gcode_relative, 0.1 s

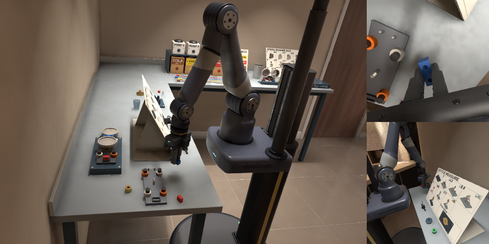R 343 99 73, 1 0 -100, -75 -67 0, 15. Base. Camera 554 989 676, -22 -88 -43, -98 19 11

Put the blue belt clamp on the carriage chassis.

G91 G1 X3.1 Y0.0 Z-0.2 A0.0 B0.0 C3.9 S0.0
